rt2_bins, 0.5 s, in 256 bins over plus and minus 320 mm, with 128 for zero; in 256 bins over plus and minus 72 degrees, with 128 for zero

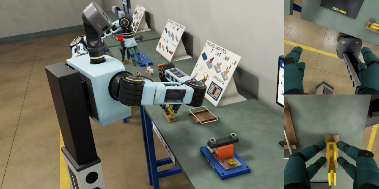R 414 30 60, 0 0 -100, -95 31 0, 19, tips 19 -18 131, 19 17 131, -19 19 131, -19 -19 131. L 380 328 280, 0 0 -100, 0 -100 0, 112, tips 19 66 131, 19 -66 131, -19 -66 131, -19 66 131. Base. Camera -408 -1186 807, 44 80 -40, 85 -52 -12

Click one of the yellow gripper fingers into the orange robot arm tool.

0 128 128 128 128 128 128 253 128 131 127 128 124 126 128 124 127 128 132 127 128 128 128 128 128 128 0 128 128 128 128 128 128 128 128 128 128 128 128 128 128 128
